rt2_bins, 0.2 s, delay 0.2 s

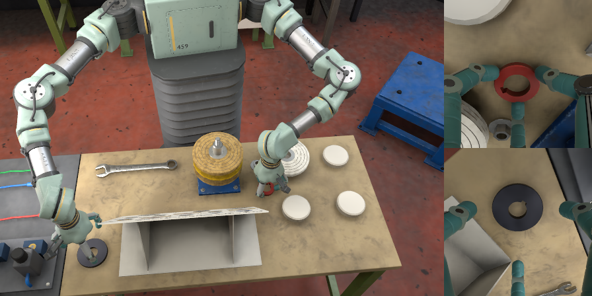R 589 -417 882, 0 0 -100, -92 -38 0, 106, tips 0 -61 147, 53 30 147, -53 30 147. L 480 156 814, 0 0 -100, 74 -68 0, 50, tips 0 31 146, 29 -17 146, -29 -17 146. Base. Camera 1101 -131 1936, -58 13 -80, 21 98 0

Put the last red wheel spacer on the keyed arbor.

0 128 128 128 128 128 128 65 128 128 128 128 128 128 128 128 128 125 122 167 128 128 150 193 128 128 128 128 128 128 128 128 128 128 128 128
